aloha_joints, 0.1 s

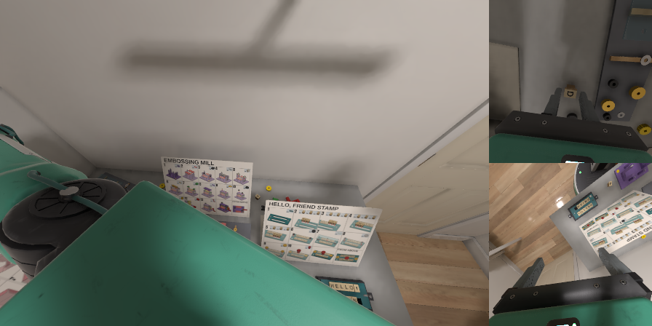R joints 47 77 -25 126 -83 114 -134, 407 -409 495, 0 0 -100, 0 100 0, 110. L joints 65 93 -148 75 158 -17 -162, 91 773 37, 0 0 -100, 100 -1 0, 36. Torso joints 845. Base. Head 29 52. Camera 119 38 829, 54 30 -78, 48 -88 0
[1.126, 1.621, -2.582, 1.313, 2.761, -0.304, -2.830, 0.33, 0.828, 1.345, -0.436, 2.206, -1.450, 1.985, -2.345, 1.00, 0.845, 0.000, 0.000, 0.000, 0.501, 0.900]

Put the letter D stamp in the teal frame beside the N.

[1.103, 1.604, -2.580, 1.304, 2.830, -0.299, -2.881, 0.33, 0.828, 1.346, -0.435, 2.206, -1.450, 1.985, -2.345, 1.00, 0.845, 0.000, 0.000, 0.000, 0.500, 0.900]
